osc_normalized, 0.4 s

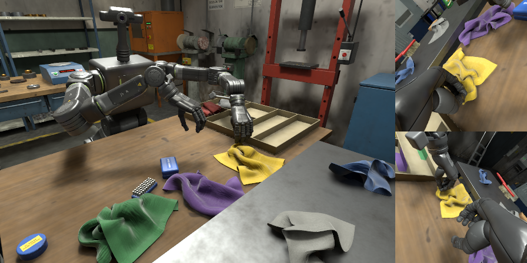R 602 -56 932, 7 6 -100, 82 57 9, 30, tips 15 24 124, 21 70 125, 4 69 125, -13 70 122, -28 73 110. L 682 117 844, 6 -5 -100, -78 62 -7, 0, tips 15 -51 119, 21 -55 124, 4 -56 124, -13 -54 122, -28 -55 109. Base. Camera 1161 -597 1272, -64 65 -42, 72 70 -2

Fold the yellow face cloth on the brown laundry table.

[0.000, 0.000, 0.000, 0.000, 0.000, 0.000, 0.37, 0.000, 0.000, 0.000, 0.000, 0.000, 0.000, 0.000, 0.000, 0.000, 0.000, 0.000, 0.000, 0.000, 0.000, 0.000, -0.078, 0.105, 0.102, -0.001, -0.002, -0.038, 1.00, 0.000, 0.000, 0.000, -0.001, 0.007, 0.001, 0.000, 0.000, 0.000, 0.000, 0.008, 0.000, -0.001, 0.006, 0.000, 0.000, 0.000, 0.000]
